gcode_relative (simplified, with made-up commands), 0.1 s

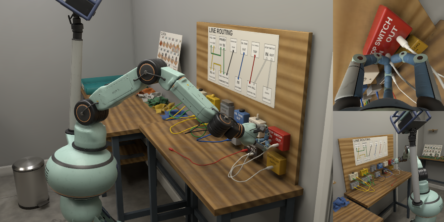R 620 -441 158, 91 2 -41, -41 -1 -91, 6, tips 0 -6 130, 11 8 133, -12 6 134. Base. Camera -231 -1573 714, 33 90 -29, 94 -35 -2

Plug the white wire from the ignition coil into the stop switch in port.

G91 G1 X0.0 Y0.0 Z0.0 A0.0 B0.0 C0.0 S11.1
M100 (thumb) 0.0 -0.3 1.0
